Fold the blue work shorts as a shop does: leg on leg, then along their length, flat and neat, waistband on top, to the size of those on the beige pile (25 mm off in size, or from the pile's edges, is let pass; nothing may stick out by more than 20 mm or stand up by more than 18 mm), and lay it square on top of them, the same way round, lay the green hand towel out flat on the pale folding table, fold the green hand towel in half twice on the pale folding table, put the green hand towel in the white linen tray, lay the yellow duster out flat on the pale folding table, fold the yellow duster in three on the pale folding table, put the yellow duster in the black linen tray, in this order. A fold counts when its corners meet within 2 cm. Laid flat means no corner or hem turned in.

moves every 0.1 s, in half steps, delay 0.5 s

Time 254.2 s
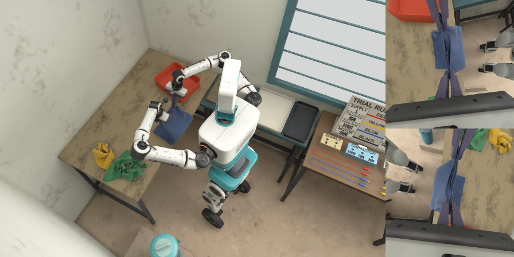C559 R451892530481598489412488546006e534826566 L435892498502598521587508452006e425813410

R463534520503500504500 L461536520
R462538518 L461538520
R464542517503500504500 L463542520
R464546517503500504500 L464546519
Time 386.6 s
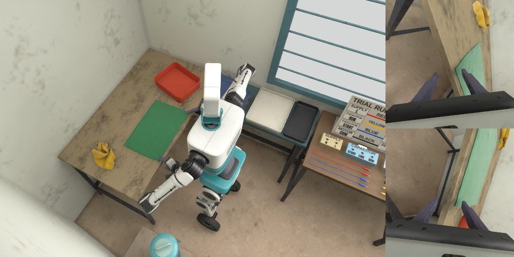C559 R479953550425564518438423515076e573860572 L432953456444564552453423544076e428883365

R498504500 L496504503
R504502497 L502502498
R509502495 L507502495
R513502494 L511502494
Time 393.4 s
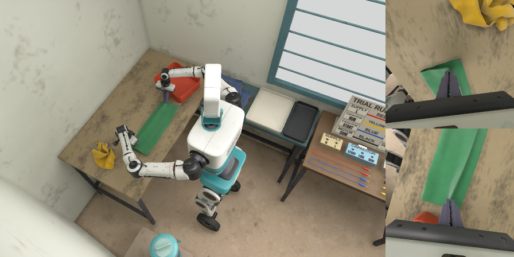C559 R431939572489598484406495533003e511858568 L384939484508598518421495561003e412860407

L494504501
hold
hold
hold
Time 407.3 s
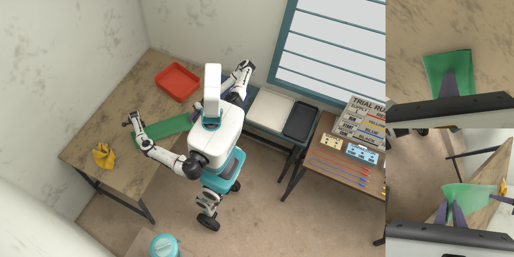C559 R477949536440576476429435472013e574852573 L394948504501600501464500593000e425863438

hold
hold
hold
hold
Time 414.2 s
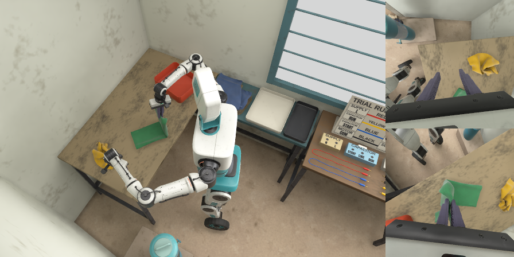C559 R431903516487599494409486460008e493837574 L377905425493598517410486542060e433844359

R507500509500502500500 L498500510500502500500 B500500501
R505500507500502500500 L499500510
R503500504 L499500506
R502500502 L499500504
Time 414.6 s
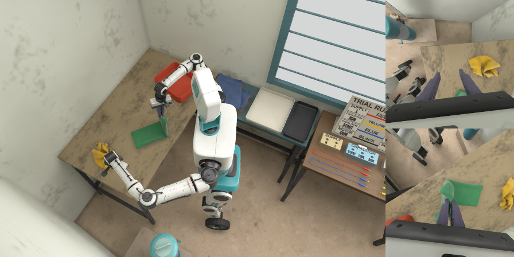C559 R432903517487599494409486461008e493837575 L377905422493598517410486540060e435844358

L498500502500502500500
hold
hold
hold
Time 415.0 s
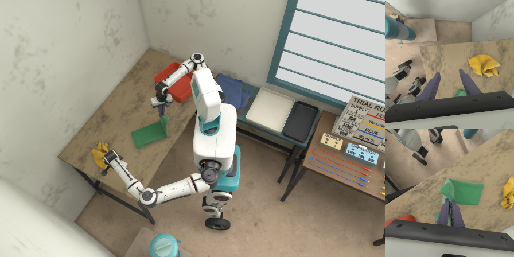C559 R433903519487599494408486463008e495838576 L377905424493598517410486541060e435844360

R476502491501500494500
R455506482504500489500
R446510480506498487500
R449512481506500487500
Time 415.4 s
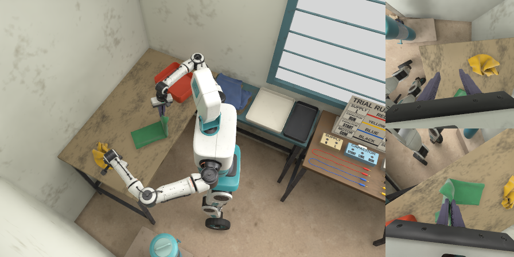C559 R433903519487599494408486463008e495838576 L377905424493598517410486542060e434844360

R451514481503500491500
R451518481503500495500
R449526481503500495500
R448532479503500495500
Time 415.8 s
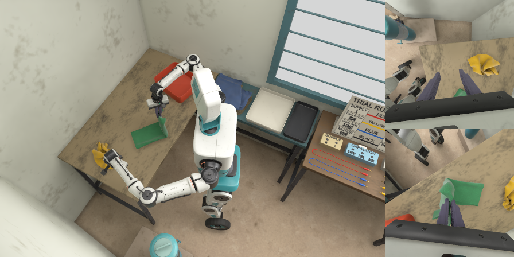C559 R425904516494600497408493462008e484837571 L377905424493598517410486542060e434844360

R450538479501500496500e455510456
R453544481501500496500
R451550483503500495500
R451556481503500495500
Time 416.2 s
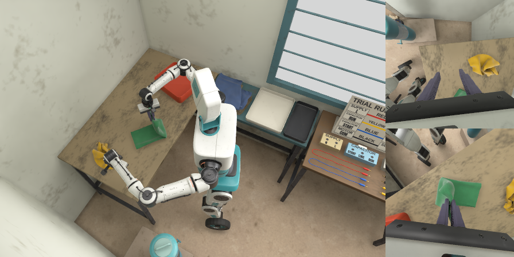C559 R415908512500600499408500462008e471838562 L377905424493598517410486542060e434844360

R453560481504500497500
R457566480502500498500
R457572480501500496500
R459570482503500495500
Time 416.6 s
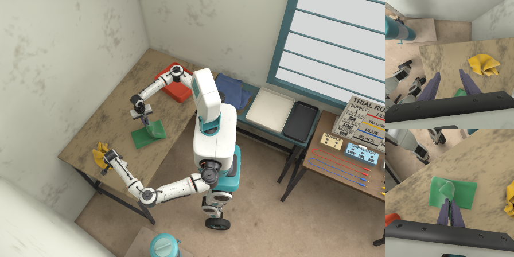C559 R404918508505600501408505462008e461842551 L377905424493598517410486542060e434844360

R474544490
R491514497
hold
R500500500
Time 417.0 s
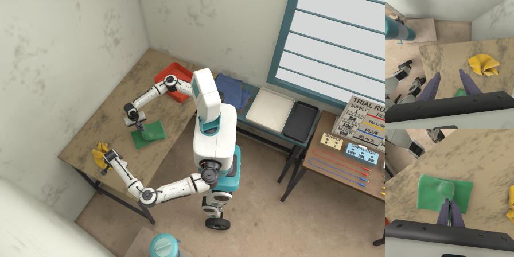C559 R394932504509600502408510462008e453850537 L377905424493598517410486542060e434844360

hold
hold
R493508497500510502500
R487516494502520502500e493504477
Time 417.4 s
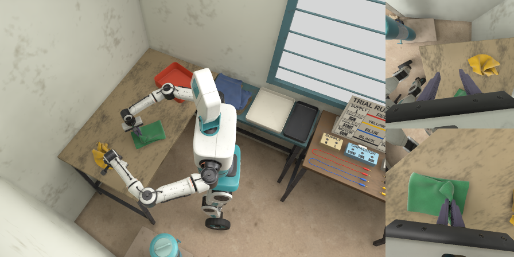C559 R391937502510599504408511462008e450854531 L377905424493598517410486542060e434844360

R485518492502522500500
R483516492502522502500
R483518494502524502500
R485518494502524502500
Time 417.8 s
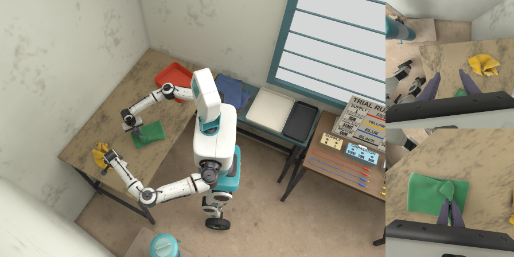C559 R390938502509599503407510465008e450854531 L377905424493598517410486542060e434844360

R485520492502522502500
R483518494502520502500
R490512498502514502500
hold
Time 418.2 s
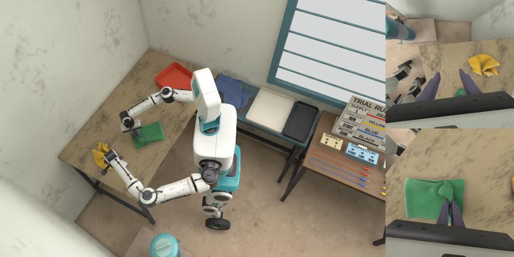C559 R387942500510599503402510481008e449856524 L377905424493598517410486542060e434844360

hold
R498502498500500500506
R495500497500500500521
R496496499
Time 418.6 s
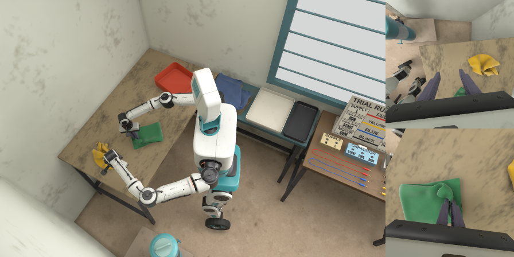C559 R384945499510599503401510496008e447859517 L377905424493598517410486542060e434844360

R498490498498498502531
R498478500499500504500
R500468500497500507511
R500460500495500509500
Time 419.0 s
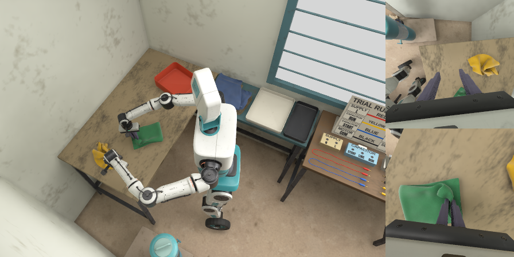C559 R384945499510599504401510496008e447859516 L377905424493598517410486542060e434844360

R502458500495500509512
R507458503497500509500e511468549
R511462508497500507512
R520464515495500507500
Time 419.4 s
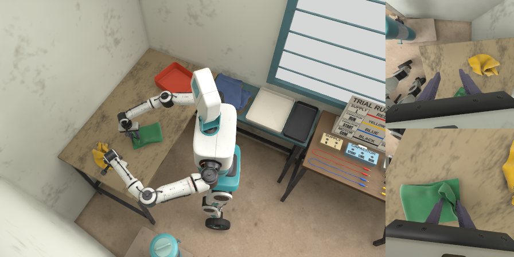C559 R383941499507600503400507496050e448856521 L377905424493598517410486542060e434844360

R527466520495500507513
R536464527495500509500
R545466532497500507512
R552466537497500507500
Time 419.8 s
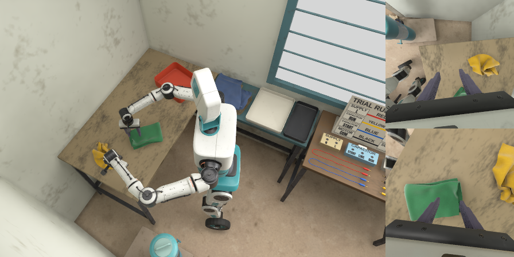C559 R384932500500600500400500496074e451850532 L377905424493598517410486542060e434844360

R552470537497500507500e553480569
R534482523
R513496508
hold
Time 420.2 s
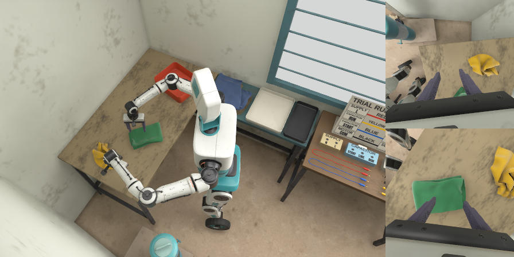C559 R392924505493600497400493496100e459845548 L377905424493598517410486542060e434844360

hold
R501522496500494498500
R502542490501490496503
R504552487503488493500
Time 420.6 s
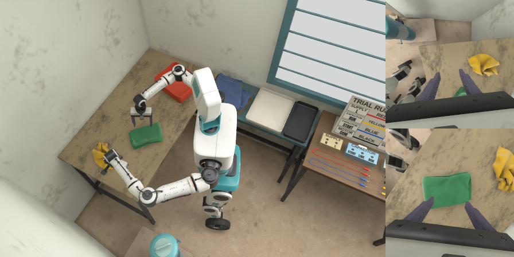C559 R399920510489599496401489496099e466843557 L377905424493598517410486542060e434843360

R502548486503488493497
R504544489503488493500
R502542490503488493500
R501540492503488495500e485512480
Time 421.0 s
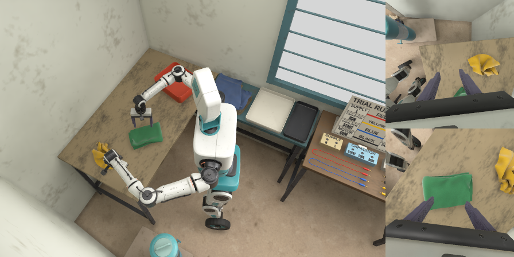C559 R400924509492600496401492492099e465845556 L377905424493598517410486542060e434843360

R501538494503488495500
R499534496
R500534498
R497534496
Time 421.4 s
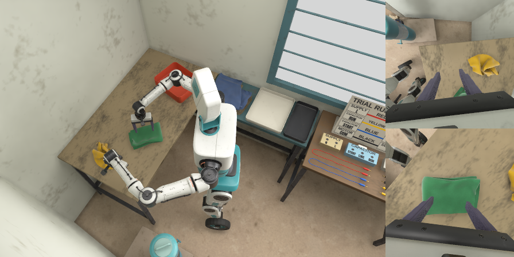C559 R400934507498600498401497483098e461850551 L377905424493598517410486542060e434843360

R497530496
R498524498
R500516498500498500497
R504510497500490500500
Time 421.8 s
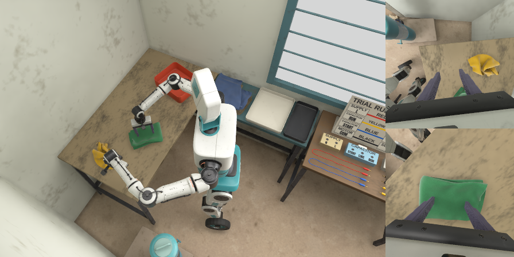C559 R401942506500600499403500478096e459853548 L377905424493598517410486542060e434844360

R510506499500480500500
R520506499500476500496
R530506500500476500500
R538508498500476498503
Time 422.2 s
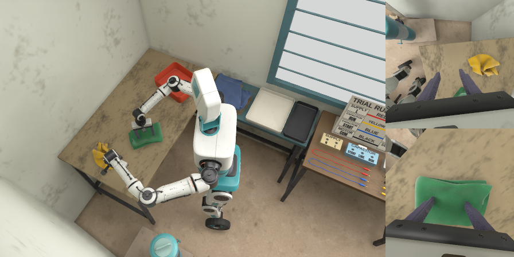C559 R400947505500600499403500477096e459856546 L377905424493598517410486542060e434844360

R544508499502474498500e513492518
R550508499502474498500
R554506496500476498500
R554508496500476498500
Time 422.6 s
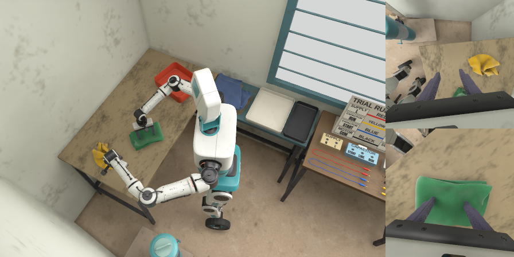C559 R403947504499600499407499463092e460855549 L377905424493598517410486542060e434844360

R552508498500476498500
R550506499499476496500
R548506499499476496500
R542506498502476498500
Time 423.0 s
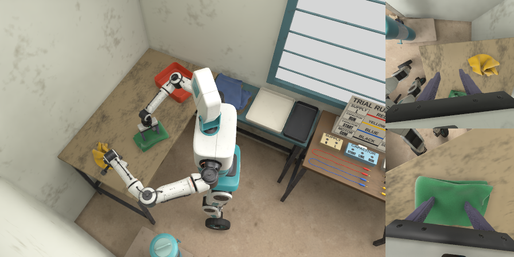C559 R412947504499600499416499446095e464854554 L377905424493598517410486542060e434844360

R536506499502476498500
R528506500500476498500
R520506501500478498500
R514496502500486498500
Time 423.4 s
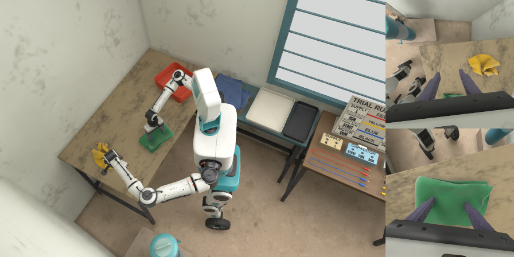C559 R422947503499600499426499432095e468853558 L377905424493598517410486542060e434844360

R508484501e501484504
R504472501500498498500
R500460500502498498491
R491456495500494498492
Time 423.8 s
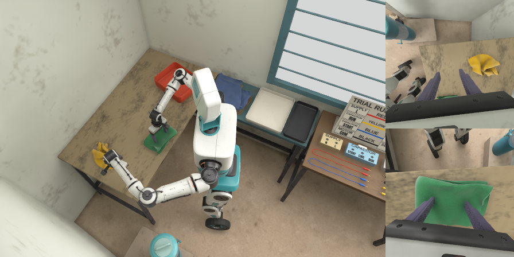C559 R427947502499600499439499421095e470853560 L377905424493598517410486542060e434844360

R482456490500490500483
R468456487500488500500
R455452480500488500483
R442450474500488500500
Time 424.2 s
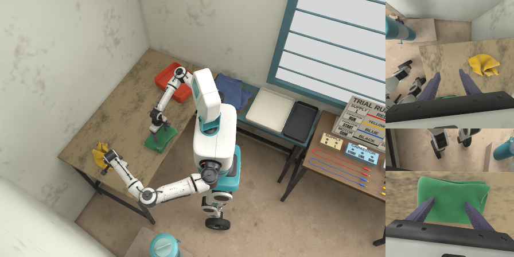C559 R428941503500600500441500419095e470849561 L377905424493598517410486542060e434844360

R437452471500488500500
R461470482
R487490494
hold
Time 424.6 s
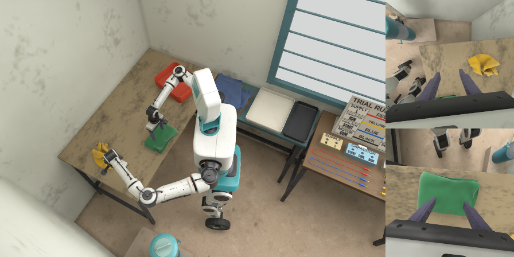C559 R422931500500600499448500414078e467845558 L377905424493598517410486542060e434844360

hold
hold
R500500500
R498500500
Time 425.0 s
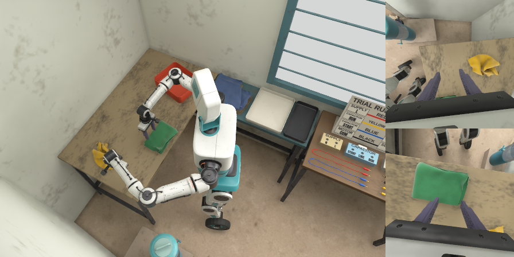C559 R413925496501600499453500412070e462843552 L377905424493598517410486542060e434844360

R498500498500498500500 L500500502 B500500498
R497500494 L499500506 B500500495
R497500494 L498500510500502500500 B500500492
R497500492500498500500 L499500510 B500500490
R496500488 L499500510500502500500 B500500488
R494500485500496500500 L499500510500502500500 B500500486
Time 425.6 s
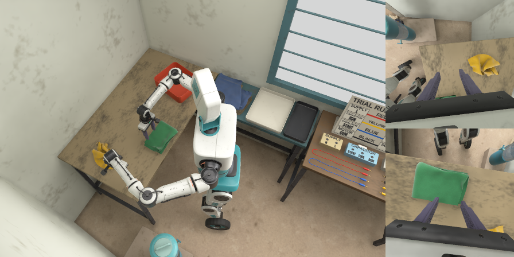C559 R413925496500600499453500412070e462843552 L377905424493598517410486542060e434844360

R491500481500496500500e487494484 L499500510500502500500 B500500484
R489500479500494500500 L499500510500502500500 B500500483
R488500475500494500500 L499500510 B500500481
R488502473500494500500 L499502508500502500500 B500500479
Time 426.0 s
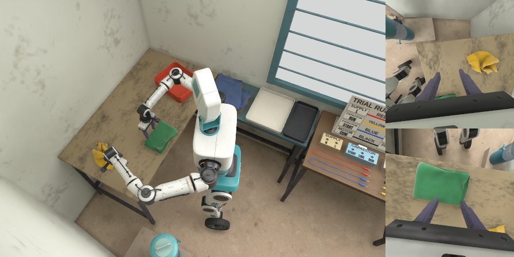C559 R414925497500600499452500412070e464843552 L376905430494598517412486545060e431844365

R486500472500492500500 L499500508 B500500478
R485500468500492500500 L501500506 B500500478
R485500466500492502500 L501500504 B500500477
R483500464500492502500 L501500504 B500500477
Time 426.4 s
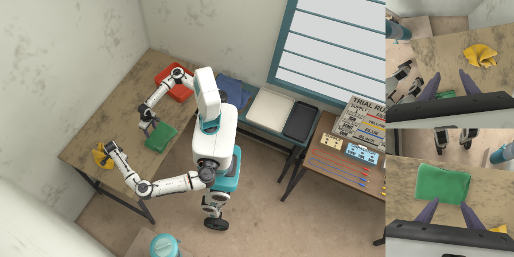C559 R414925499501600500451500413070e466843551 L376905440495598518415486551060e427844372

R483500464500490500500 L501500504500502500500 B500500477
R483500464500490500500 B500500477
R483500464500492500500 B500500477
R483500466500492500500e479496471 L500500498 B500500478
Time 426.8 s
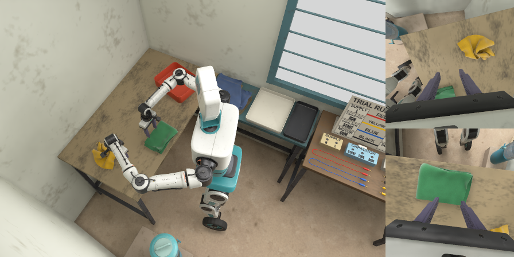C559 R415925500501600500450500413070e469844550 L376905451496598518419487557060e422844381

R483500466500490500500 B500500479
R483498466500490500500 L499500496500498500500 B500500481
R485498466498492502500 L499498494 B500500482
R485500468500494502500 L497500492 B500500484
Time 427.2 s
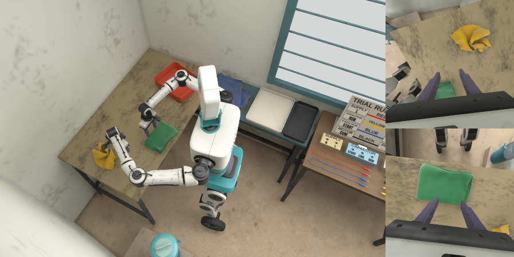C559 R415925500501600500450500413070e472845547 L377905463498598518424487563060e418844389

R486502472500494500500 L497500492500498500500 B500500486
R488502473500492500500 L499500490 B500500488
R491500477500494500500 L499500490500498500500 B500500490
R491498481500496500500 L499500490 B500500492
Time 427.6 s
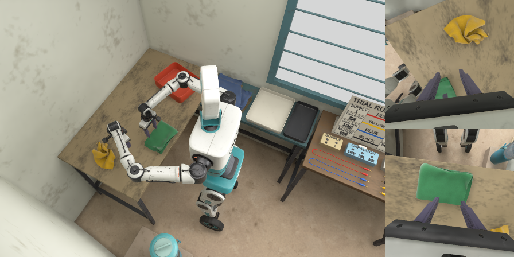C559 R415925500501600500450500413070e474845544 L379905471499598518427487567060e415844394

R492500485500496500500 L499500490500498500500 B500500495
R492500487 L496500488
R494500489500498500500 L496500488500498500500
R497500492500498500500 L499500490500498500500
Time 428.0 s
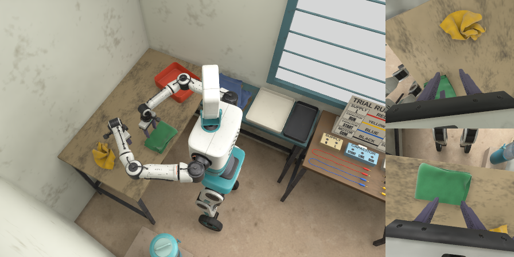C559 R414925498501600500451500413070e475845541 L380905476499598518430487570060e413844397

L499500494
R500500498
hold
hold
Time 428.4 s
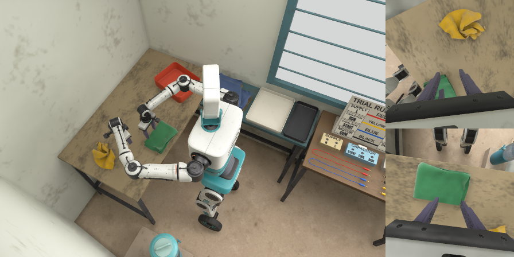C559 R413925496501600500452500412070e474846538 L379905475499598518429487570060e413844396

R500502500500500500497 L504502497500500502492
R496510499502500500500 L528516486503502510500
R489518496502500500504 L552530472509504517484
R489522494504500497500 L564538468511504521500
R489524496504500499490 L561538475511504521481
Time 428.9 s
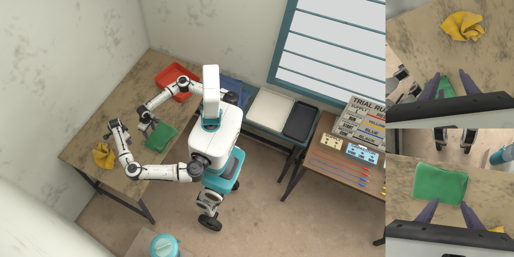C559 R413925496501600500453500412070e474846538 L379905474499598518429487569060e413844395

R490524498504500499497 L558538481511506519500
R488522500 L554538484511506519492
R490520498502500500500 L549540487511504521500
R491520497504500499496 L542540494511504521492
